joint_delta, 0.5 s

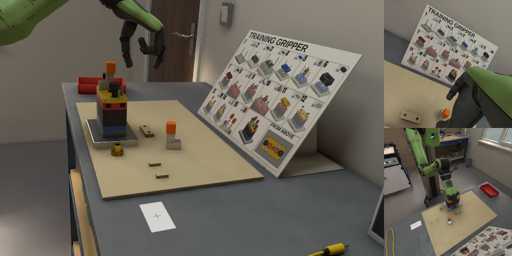R joints 32 12 95 -91 24, 625 -260 196, 4 6 -100, 90 -43 1, 28, tips 15 17 124, 15 76 126, 6 44 74, -10 40 66. Torso joints 816. Base. Camera 248 -919 340, 59 73 -36, 80 -60 9

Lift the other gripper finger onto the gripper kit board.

R429423614471432501t500499500m500500500r500500500 B500500500
